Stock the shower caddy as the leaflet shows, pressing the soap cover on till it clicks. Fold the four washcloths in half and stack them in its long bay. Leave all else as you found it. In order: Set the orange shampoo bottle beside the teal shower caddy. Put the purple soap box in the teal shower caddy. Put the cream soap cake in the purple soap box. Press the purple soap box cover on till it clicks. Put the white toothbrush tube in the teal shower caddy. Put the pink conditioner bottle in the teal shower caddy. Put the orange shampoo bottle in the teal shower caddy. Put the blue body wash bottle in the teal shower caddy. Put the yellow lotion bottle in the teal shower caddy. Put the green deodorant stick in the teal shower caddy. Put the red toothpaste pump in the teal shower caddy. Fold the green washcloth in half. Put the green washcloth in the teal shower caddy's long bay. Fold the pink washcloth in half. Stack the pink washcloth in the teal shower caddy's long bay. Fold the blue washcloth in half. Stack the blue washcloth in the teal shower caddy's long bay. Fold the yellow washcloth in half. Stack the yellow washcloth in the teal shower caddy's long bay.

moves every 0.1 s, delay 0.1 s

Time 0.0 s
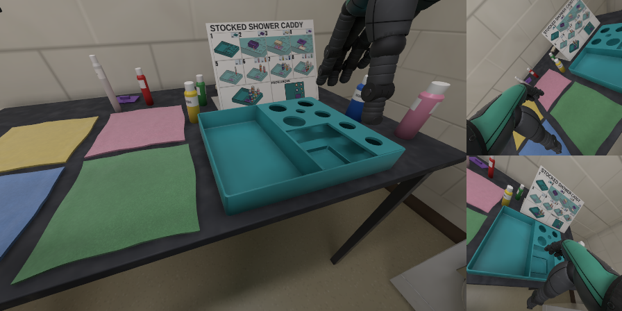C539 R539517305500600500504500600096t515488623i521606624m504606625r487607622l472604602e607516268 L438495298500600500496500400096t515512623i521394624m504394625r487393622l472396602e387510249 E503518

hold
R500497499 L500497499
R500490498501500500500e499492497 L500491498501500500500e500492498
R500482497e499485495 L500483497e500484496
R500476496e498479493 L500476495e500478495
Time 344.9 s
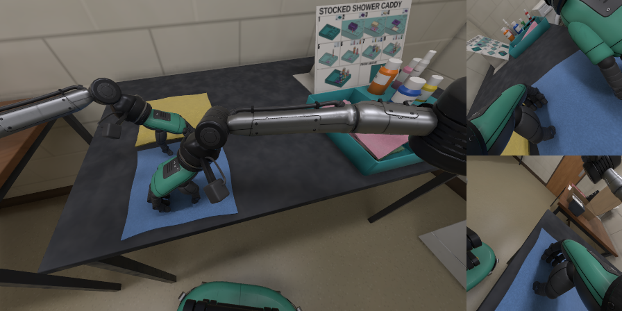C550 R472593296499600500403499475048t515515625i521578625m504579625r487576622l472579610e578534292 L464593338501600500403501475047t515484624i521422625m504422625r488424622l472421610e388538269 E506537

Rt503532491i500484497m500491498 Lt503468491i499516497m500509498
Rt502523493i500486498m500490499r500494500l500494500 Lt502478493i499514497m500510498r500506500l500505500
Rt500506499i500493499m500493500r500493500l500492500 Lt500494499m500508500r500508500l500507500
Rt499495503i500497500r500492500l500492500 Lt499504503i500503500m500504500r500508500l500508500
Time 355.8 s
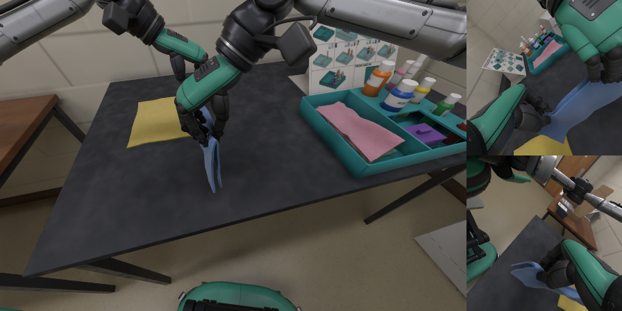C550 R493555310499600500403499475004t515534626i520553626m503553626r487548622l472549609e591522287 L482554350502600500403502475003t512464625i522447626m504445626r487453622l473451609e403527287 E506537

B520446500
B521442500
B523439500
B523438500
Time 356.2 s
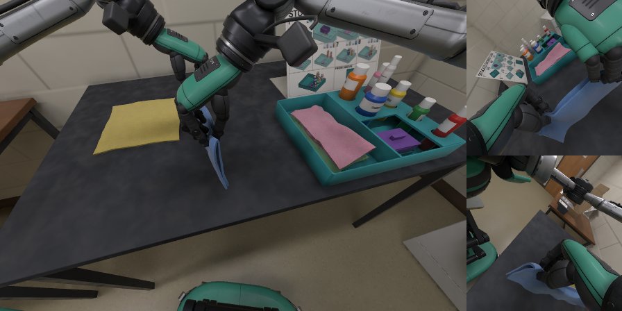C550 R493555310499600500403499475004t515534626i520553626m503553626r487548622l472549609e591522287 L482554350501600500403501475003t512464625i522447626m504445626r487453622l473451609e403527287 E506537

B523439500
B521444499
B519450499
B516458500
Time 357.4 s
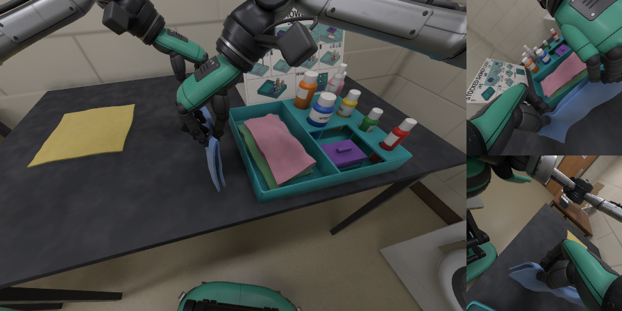C550 R493555310499600500403499475004t515534626i520553626m503553626r487548622l472549609e591522287 L482554350501600500403501475003t512464625i522447626m504445626r487453622l473451609e403527287 E506537

hold
hold
hold
hold
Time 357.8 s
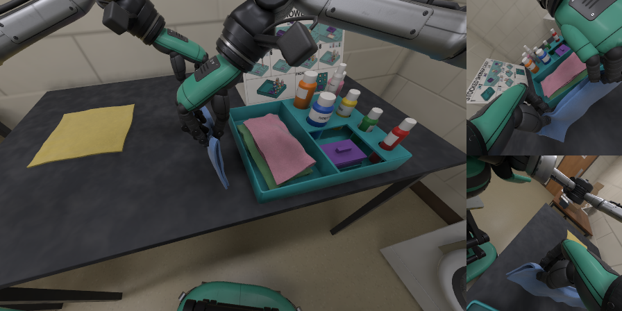C550 R493555310499600500403499475004t515534626i520553626m503553626r487548622l472549609e591522287 L482554350501600500403501475003t512464625i522447626m504445626r487453622l473451609e403527287 E506537

hold
hold
hold
hold
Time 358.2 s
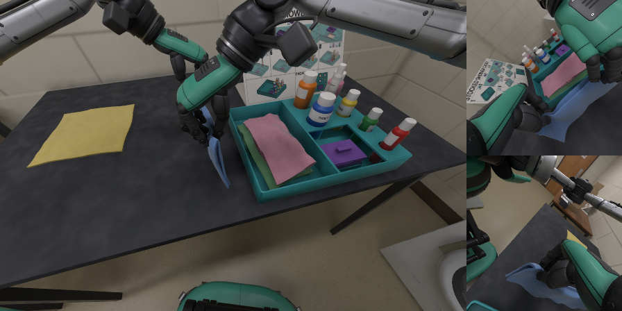C550 R493555310499600500403499475004t515534626i520553626m503553626r487548622l472549609e591522287 L482554350501600500403501475003t512464625i522447626m504445626r487453622l473451609e403527287 E506537

hold
hold
hold
hold
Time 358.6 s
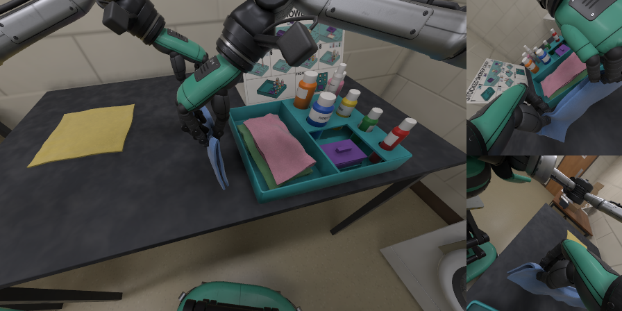C550 R493555310499600500403499475004t515534626i520553626m503553626r487548622l472549609e591522287 L482554350501600500403501475003t512464625i522447626m504445626r487453622l473451609e403527287 E506537

hold
hold
hold
hold
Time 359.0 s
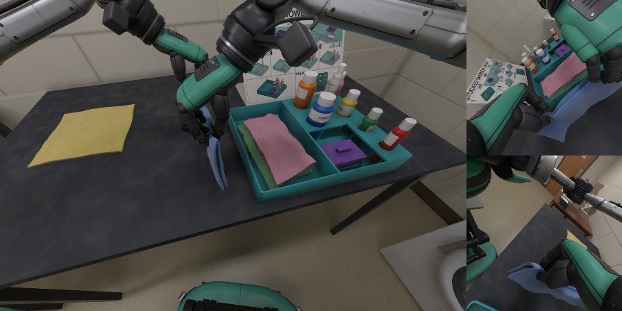C550 R493555310499600500403499475004t515534626i520553626m503553626r487548622l472549609e591522287 L482554350501600500403501475003t512464625i522447626m504445626r487453622l473451609e403527287 E506537

hold
hold
hold
hold
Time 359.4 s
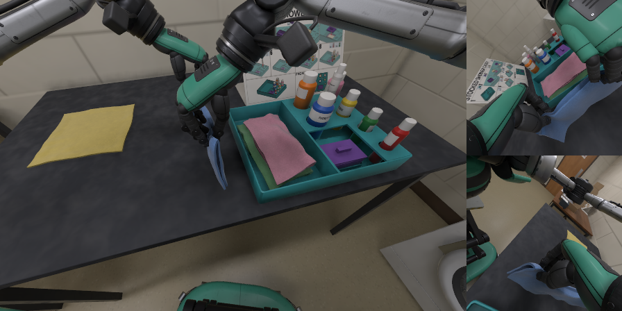C550 R493555310499600500403499475004t515534626i520553626m503553626r487548622l472549609e591522287 L482554350501600500403501475003t512464625i522447626m504445626r487453622l473451609e403527287 E506537

hold
hold
hold
R508500502 L509500502
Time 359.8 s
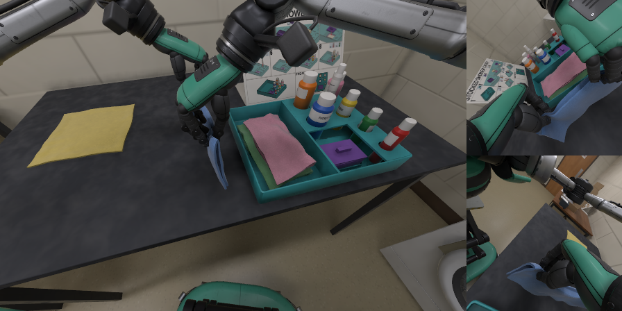C550 R493555310499600500403499475004t515534626i520553626m503553626r487548622l472549609e591522287 L482554350501600500403501475003t512464625i522447626m504445626r487453622l473451609e403527287 E506537

R517501504 L518501505
R523502505 L524503506500500501500
R525503505500500499500 L526504506
R525504505 L527504507
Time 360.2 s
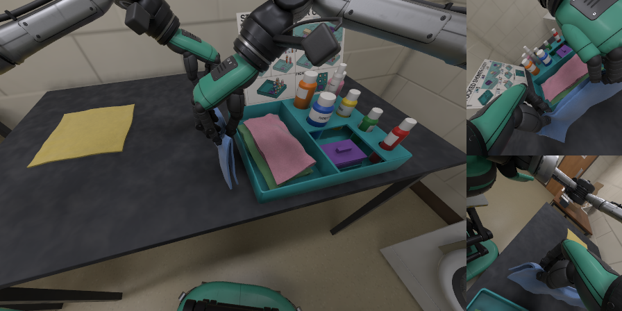C550 R501556312499600500403499475004t515534626i520552626m503553626r487548622l472549609e597524284 L491556353500600500403500475003t512464625i522447626m504445626r487453622l473451609e409527292 E506537

R525504505e516502490 L526504507
R526505506 L525505507
R526506506 L525506507
R526508506 L525508506
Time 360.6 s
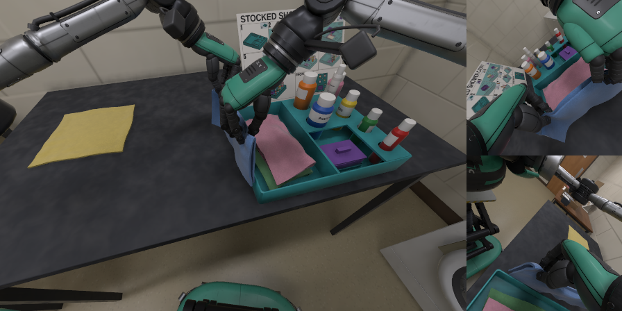C550 R512558315499600500403499475004t515534626i520552626m503553626r487548622l472549609e603526280 L502558356500600500403500475003t512464625i522447626m504445626r487453622l473451609e418527297 E506537

R525508506 L525509506e519499509
R524510506500501499500 L524511506
R524511506 L523511506
R524511506e512503489 L523511505
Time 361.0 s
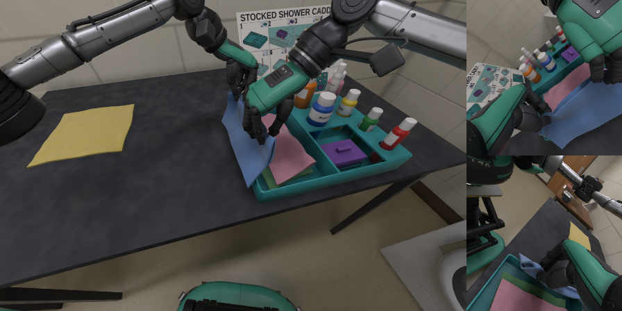C550 R522562318500600500403500475004t515534626i520552626m503553626r487548622l472549609e609529276 L512562358500600500403500475003t512464625i522447626m504445626r487453622l473451609e426528300 E506537

R524512505e512503489 L523512505
R523513505e510505490 L522514506
R522516505e509507491 L521516506
R521516505 L520515506
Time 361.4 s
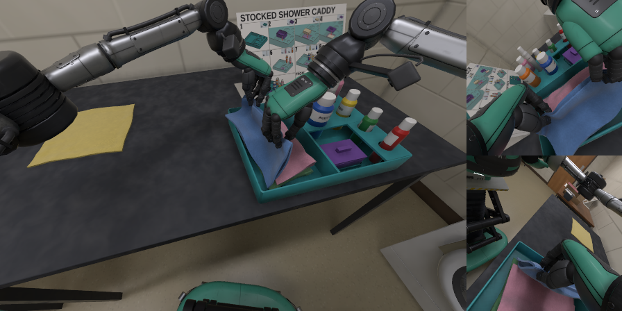C550 R532568320500600500403500476004t515534626i520552626m503553626r487549622l472549609e613531272 L522568361501600500403500475003t512464625i522447626m504445626r487453622l473451609e435530303 E506537

R520517504 L520518505
R520516505 L520517505
R520517505 L520516505
R518517504 L518516505
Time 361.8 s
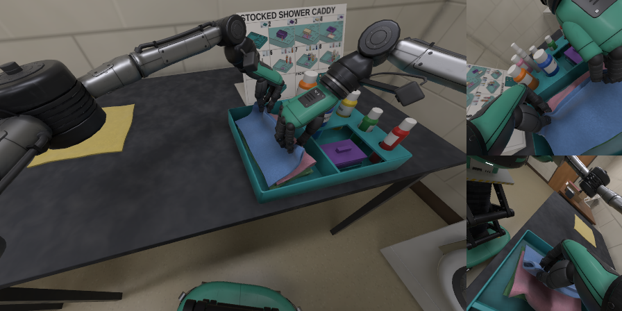C550 R541576323500600500403500475004t515534626i520552626m503553626r487549622l472549609e616534268 L530576363501600500403500475003t512464625i522447626m504445626r487453622l473451609e444533304 E506537

R515517503 L515516504
R512515503 L512514503
R510514502500500500500 L510513502
R508512501 L507512501
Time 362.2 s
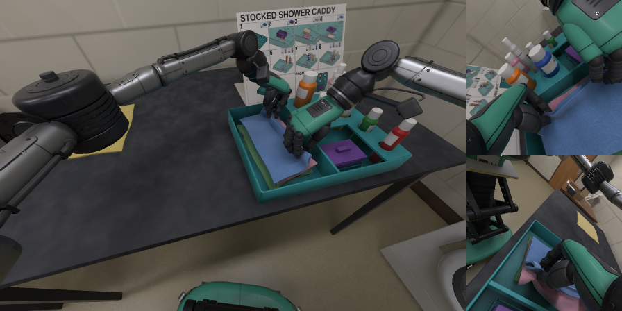C550 R546582324500600500403500475004t515534626i520552626m503553626r487549622l472549609e618537266 L536582365501600500403500475003t512464625i522447626m504445626r487453622l473451609e450536305 E506537

R506510501 L505510501
hold
L501502500
hold
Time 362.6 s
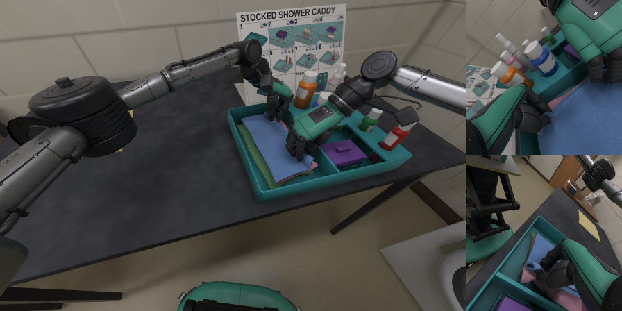C550 R548585324500600500403500475004t515534626i520552626m503553626r487549622l472549609e618538266 L538585365501600500403501475003t512464625i522447626m504445626r487453622l473451609e452537305 E506537

hold
Rt502520493i500490496m501495497r500500499l500502500 Lt504480493i498511496m501505498r500499500l499498500
Rt501509496i501500499m501503498r500507500l499507501 Lt503491497i499499500m500498499r500492500l499493501
Rt500497499i501511500m501510499r500515500l499516501 Lt503504499i499491500m500491500r499485501l499482501
Rt500492499i500514500m500511499r500517500l500516500 Lt502508499i499488500m500489499r500484500l500483501
Rt500490499i500514499m500513500r500513500 Lt502510499i499488498m500491499r501489500l500489500
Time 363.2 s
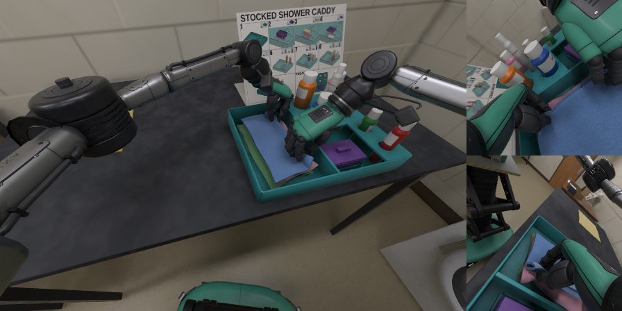C550 R548585324500600500403500475010t515534624i521558626m504559625r487558622l471559610e618538266 L537585365501600500403501475010t514465625i522442627m504439626r487443622l471440610e452537305 E506537

Rt500493500m500511500l501506499 Lt501509499r501493499l501494499
Rt500497500i500503500m500507500l500504500 Lt501504500i500497499m500499500
Rm500501500l500503500 Lt500501501r500498500
R500500500t500501500m500498500 Lt500499501m500499501r500501500l500501500
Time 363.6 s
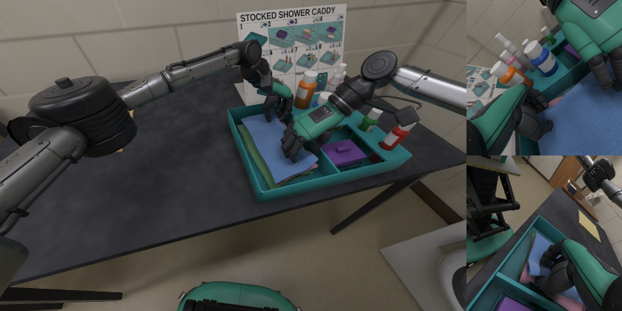C550 R548585324500600500403500475029t515525624i521568625m504570625r487568622l472568609e618538266 L537585365501600500403501475026t515474624i521432625m504433625r488433621l472431609e452537305 E506537

Rt500505499m500500501r500497500l500498500 Lt500494499i500502499m500501500r500504500l500504500
Rt500510498i500498499m500499500 Lt501489498i500505499m500502500r500505500l500505500
Lt500492498i500504499m500502499
Rt500505499 Lt500497499i500502500
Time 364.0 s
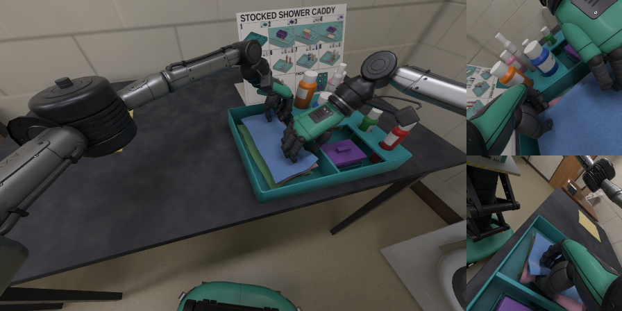C550 R548585324500600500403500475022t515532623i521567625m504569625r487565622l472567610e618538266 L537585365501600500403501475017t516467623i521436624m504434625r488437621l472435609e452538305 E506537

Rt500501500l500499500 L500499500m500501500r500502500l500502500
R500493500t500498501e501494499 L499492500t500503501i500499501
R499484500i500501500m500501500r500499500 L499483500t500503501
R498474499t500497501 L498474500e500484502
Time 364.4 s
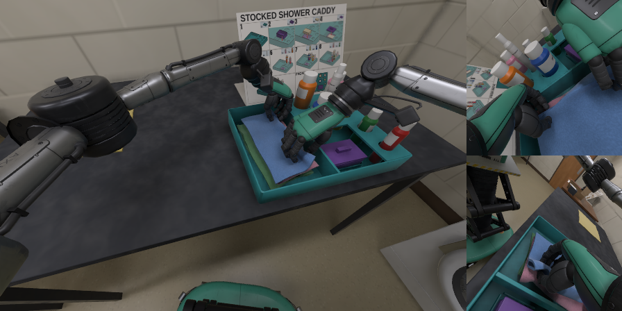C550 R548583324500600500403500475019t515533623i521566625m504569625r487565622l472566610e618536266 L537583365501600500403501475016t515467623i521436625m504435625r488439621l472437609e452536304 E506537

R496468499t500493501i500501501m500499500r500503500l500504500 L497469499r500501500l500501500
R492466498 L493466498t500505501i500498500m500498500r500494500l500494500
R487466497 L489467496
R482470495 L483471496r500494500
